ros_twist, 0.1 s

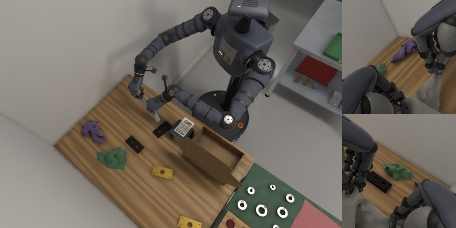R 648 -114 190, 1 24 -97, 90 42 11, 0, tips 16 40 125, 20 52 126, 5 47 125, -13 47 121, -28 49 109. L 624 -19 191, 10 -23 -97, -98 17 -14, 0, tips 15 -40 125, 21 -53 126, 3 -50 125, -13 -47 122, -28 -49 109. Base. Camera 817 621 1386, -20 -40 -89, -85 52 -5

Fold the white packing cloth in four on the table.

right_twist: {linear: {x: -0.022, y: -0.001, z: 0.061}, angular: {x: 0.02, y: -0.12, z: 0.03}}
right_gripper: {position: 0.000}
right_thumb: {thumb_x: 0.000, thumb_y: 0.000, thumb_z: 0.000}
right_index: {index_x: 0.000, index_y: 0.000, index_z: 0.000}
right_middle: {middle_x: 0.000, middle_y: 0.000, middle_z: 0.000}
right_ring: {ring_x: 0.000, ring_y: 0.000, ring_z: 0.000}
right_little: {little_x: 0.000, little_y: 0.000, little_z: 0.000}
left_twist: {linear: {x: -0.025, y: -0.002, z: 0.058}, angular: {x: 0.01, y: -0.08, z: 0.02}}
left_gripper: {position: 0.001}
left_thumb: {thumb_x: 0.000, thumb_y: 0.000, thumb_z: 0.000}
left_index: {index_x: 0.000, index_y: 0.000, index_z: 0.000}
left_middle: {middle_x: 0.000, middle_y: 0.000, middle_z: 0.000}
left_ring: {ring_x: 0.000, ring_y: 0.000, ring_z: 0.000}
left_little: {little_x: 0.000, little_y: 0.000, little_z: 0.000}
cmd_vel: {linear: {x: 0.000, y: 0.000}, angular: {z: 0.00}}
